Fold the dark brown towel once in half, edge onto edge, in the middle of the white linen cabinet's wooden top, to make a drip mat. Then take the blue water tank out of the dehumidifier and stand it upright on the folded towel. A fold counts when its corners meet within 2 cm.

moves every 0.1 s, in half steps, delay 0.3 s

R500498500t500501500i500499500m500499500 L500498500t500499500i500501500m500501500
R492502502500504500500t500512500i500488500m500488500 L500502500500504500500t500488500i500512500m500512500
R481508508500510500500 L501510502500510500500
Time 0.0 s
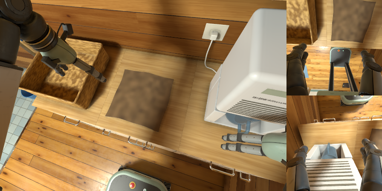C567 R553604256500600500404500529126t500425646i512574647m488574647e538548237 L432591313500600500596500471126t500575645i512426647m488426647e425537290

R462518520500524500500t500511499i500489499m500489499 L503526503500524500500t500489500i500511500m500511500
R438530531500542500500t500507499i500490499m500490499 L506542506500542500500t500492499i500511499m500511499
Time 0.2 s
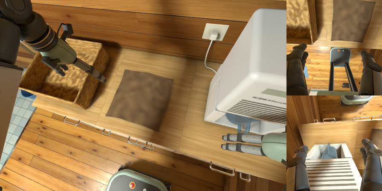C567 R553604256500600500404500529126t500426646i512573647m488573647e538548237 L432591313500600500596500471126t500574646i512427647m488427647e425537290

R417544544500558500500t500506500i500489500m500489500 L507560508500558500500t500494500i500511500m500511500
R401554553500570500500t500506500i500488500m500488500 L510572512500570500500t500494500i500511500m500511500
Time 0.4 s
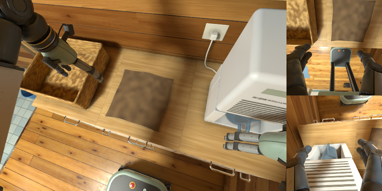C567 R551604257500600500405500532110t500436646i512563647m488563647e537549237 L432592313500600500595500468110t500565646i512437647m488437647e425538290

R395560559500578500500t500506500i500488500m500488500 L510578512500578500500t500494500i500512500m500512500
R393560562500582500500t500507500i500495500m500495500 L510580514500582500500t500493500i500505500m500505500
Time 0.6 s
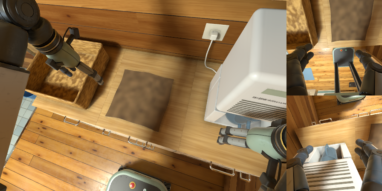C567 R546607260500600500410500544101t500440645i512557646m488557646e534551239 L433596314500600500590500456101t500560646i512442647m488442647e425540291

R397560561500584500500t500508500i500495500m500495500 L510578514500584500500t500492500i500505500m500505500
R404560561502584499500t500509500 L510578514500584500500t500492500i500503500m500503500
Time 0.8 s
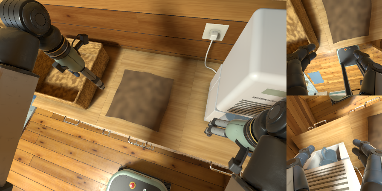C567 R538612264500600500421500561090t500443646i512550647m488550647e527554242 L434602315500600500579500439091t500557646i512449647m488449647e426545292

R409558559502584501500t500499500 L510576514502582499500t500501500
R415558557502584501500t500507500i500490499m500490499 L510574514502582499500t500494500i500509500m500509500
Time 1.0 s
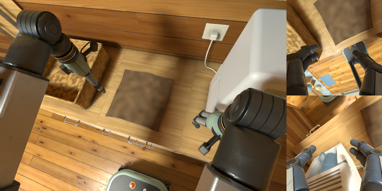C567 R529617269500600499437501578082t500447646i512546647m488546647e520559246 L434609316500600500562500422082t500553646i512453647m488453647e427551293

R421556556501584502500t500503500i500499500m500499500 L510570514500584500500t500497500i500501500m500501500
R425556556500584500500t500501500 L510570514500584500500t500495500
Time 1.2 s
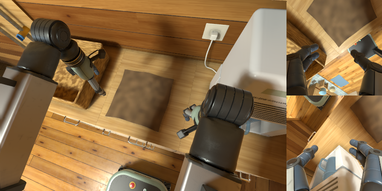C567 R521622274501600499458501591075t500452646i512545647m488545647e513563251 L435616317499600500542500409076t500548646i512455647m488455647e428557294

R426558560500576500500t500501500 L509572516500576500500t500496500i500502500m500502500
R426564565502566499500 L509578516500566500500t500499500i500498500m500498500
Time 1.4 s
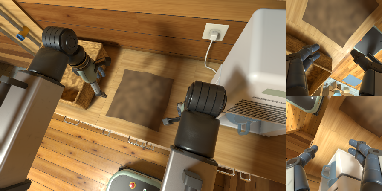C567 R514627279500600500481500598071t500453646i512541646m488541646e507567255 L436622319500600500520500402072t500548646i512459647m488459647e428562294

R424574573502546499500 L513588521500546500500i500499500m500499500
R424584586502526501500 L514602525500526500500
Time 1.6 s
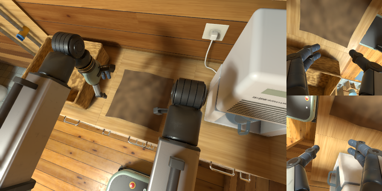C567 R508632284500600499505501600071t500454646i512542647m488542647e502571259 L437628320500600500495500400070t500545646i512458647m488458647e429567296

R432592594 L516608531
R446594596 L514608533
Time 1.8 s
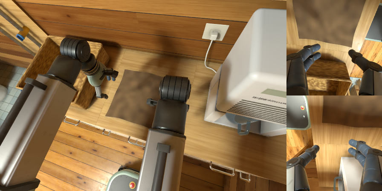C567 R501638289500600499523500597071t500455646i512543647m488543647e497575264 L438634321500600500477500403068t500544646i512458647m488458647e430572297

R464586588 L514594531
R482574577 L510580526
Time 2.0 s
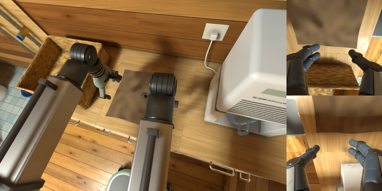C567 R495645297500600500530500596071t500455646i512543647m488543647e492581270 L439643323499600500470499404070t500544646i512457647m488457647e431579299

R495556558 L508558520
R502538539 L505538515
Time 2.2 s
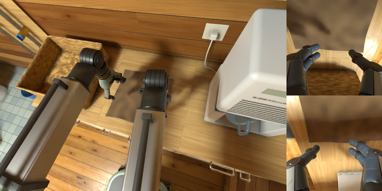C567 R491653305500600500530500595071t500455646i512543647m488543647e488588278 L440652326499600500470499405070t500544646i512457647m488457647e432587302

R503522522 L503522510
R501508510500500500500
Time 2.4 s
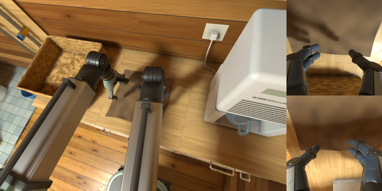C567 R489659311500600500530500595071t500455646i512543647m488543647e486594285 L441659329499600500470499405070t500544646i512457647m488457647e433593305

hold
hold
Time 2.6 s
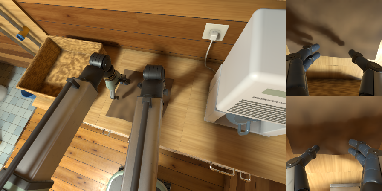C567 R489662314500600500530500595071t500455646i512543647m488543647e487597289 L442662330499600500470500405070t500544646i512457647m488457647e434597306

hold
hold
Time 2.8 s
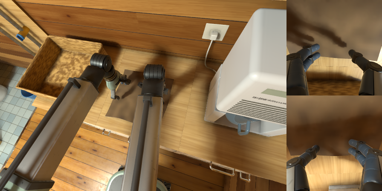C567 R490663315500600500530500595071t500455646i512543647m488543647e487598290 L442663330500600500470500405070t500544646i512457647m488457647e434598307

hold
R501496498 L501496498
hold
hold
R500496500 L500496500
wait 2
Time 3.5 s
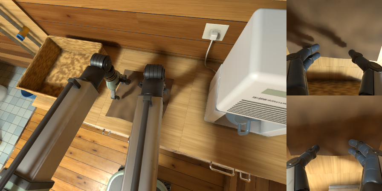C567 R490663315500600500530500595071t500455646i512543647m488543647e487598290 L442663330500600500470500405070t500544646i512457647m488457647e434598307

hold
R501502498 L499502498
R501508498 L502508499
R503516497500502500500 L504516499499502498500
R503524497 L504522501
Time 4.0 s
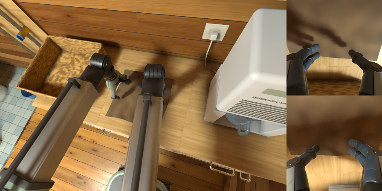C567 R490663315500600500530500595071t500455646i512543647m488543647e487598291 L442663330500600500470500405070t500544646i512457647m488457647e434598307

R503524497 L504522501
R503522497502502499500 L504520501502502499500
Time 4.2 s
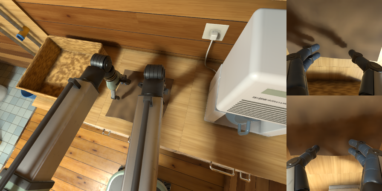C567 R490664315500600500530500595071t500455646i512543647m488543647e487598290 L442664330500600500470500405070t500544646i512457647m488457647e434598307

R504514499 L504514499
R502510499 L502510499
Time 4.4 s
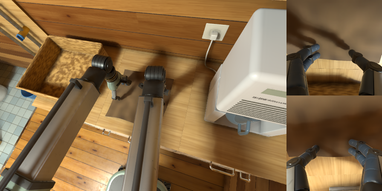C567 R490666315500600500531500595071t500455646i512543647m488543647e487600290 L442666330500600500469500405070t500544646i512457647m488457647e434600307

R502508499 L502508499
hold
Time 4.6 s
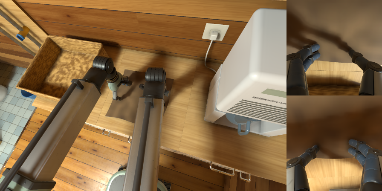C567 R490668315500600500531500595071t500455646i512543647m488543647e487602290 L443667331500600500469500405070t500544646i512457647m488457647e434602307

R502506499 L500506500
Li500499500m500499500
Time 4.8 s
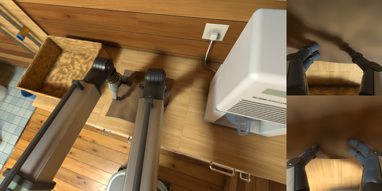C567 R490668315500600501531499595071t500455646i512543647m488543646e487602290 L443668330500600501469501405070t500544646i512457647m488457647e435602307

Ri500501500
hold
Rm500501500
hold
Rt500505500i500495500m500495500 Lt500495499i500505500m500505500
Lt500495500
hold
Rt500505500i500495500m500495500 Lt500495500i500505500m500505500
Rt500505500i500495500m500495500 Lt500495500i500505500m500505500
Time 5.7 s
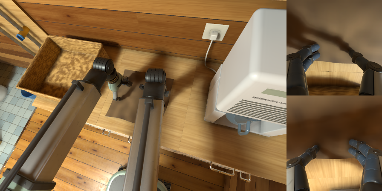C567 R490668315500600501531499595071t500455646i512543646m488543646e487602290 L443668330500600501469501405070t500544646i512457646m488457646e434602307

Rt500505500i500495500m500495500 Li500505500m500505500
Rt500505500i500495500m500495500 Lt500495500i500505500m500505500
